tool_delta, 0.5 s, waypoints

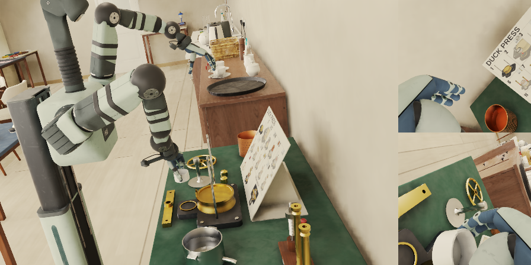R -162 610 1251, 24 97 -1, 1 1 100, 48, tips 13 9 104, 21 69 105, 5 70 105, -8 36 47. L -36 312 1586, 0 100 0, -100 0 1, 81, tips 13 10 103, 18 -89 104, 3 -89 105, -11 -90 102. Base. Camera 759, -5 34 94, 99 15 0

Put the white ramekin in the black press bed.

R514484584500500500485t502518498i499491499m500491498r499501500 L500500500500500500500 B500500500
